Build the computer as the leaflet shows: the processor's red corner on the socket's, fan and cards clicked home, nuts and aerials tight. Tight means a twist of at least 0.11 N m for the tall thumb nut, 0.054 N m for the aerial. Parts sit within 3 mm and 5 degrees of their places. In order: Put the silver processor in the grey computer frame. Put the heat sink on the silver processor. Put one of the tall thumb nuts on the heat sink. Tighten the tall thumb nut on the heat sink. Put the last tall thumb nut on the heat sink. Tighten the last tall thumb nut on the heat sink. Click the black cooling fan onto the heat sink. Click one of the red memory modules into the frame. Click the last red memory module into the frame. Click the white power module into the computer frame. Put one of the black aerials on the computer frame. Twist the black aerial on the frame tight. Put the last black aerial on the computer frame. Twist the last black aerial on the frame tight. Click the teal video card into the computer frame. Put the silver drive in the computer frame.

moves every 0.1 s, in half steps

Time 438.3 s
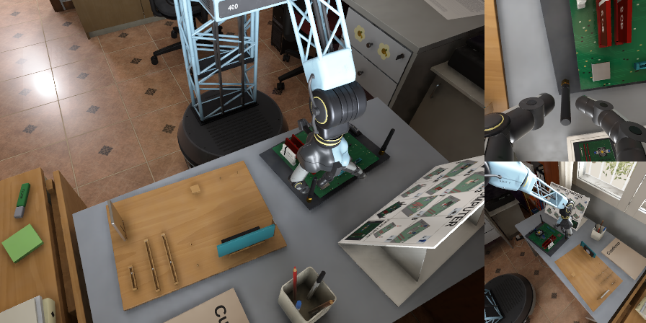C552 R542677368500600500589500546025t500475676i530622659m500523678r470624657e509530447

R502500500500396500500
R498500498500396500500
R500500500500396500500
R500500500500396500500
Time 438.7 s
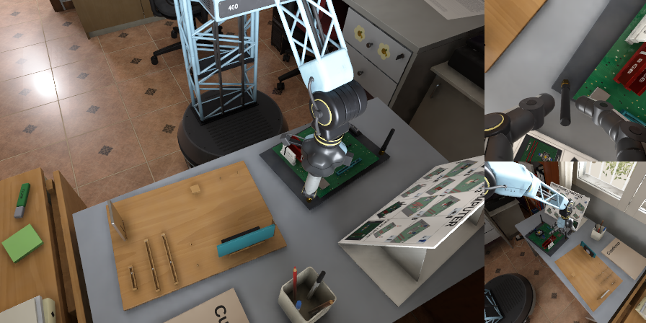C552 R542677368499600500542500591025t500475676i530622659m500523678r470624657e499532444

R500498500500398500500
R500500500502414500500
R502500500502432498500
R500500500500460498500
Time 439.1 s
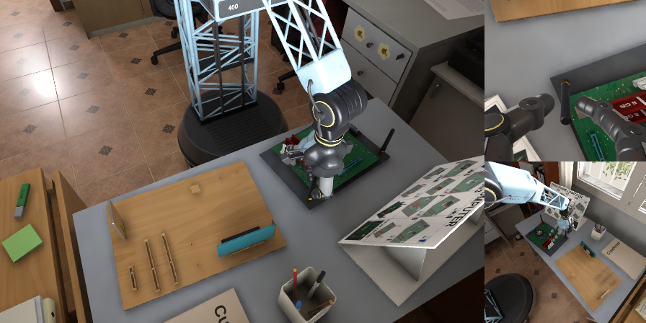C552 R543677368500600500477500597025t500475676i530622659m500523678r470624657e491535442

hold
hold
hold
Rt500501500i500503498m500499500
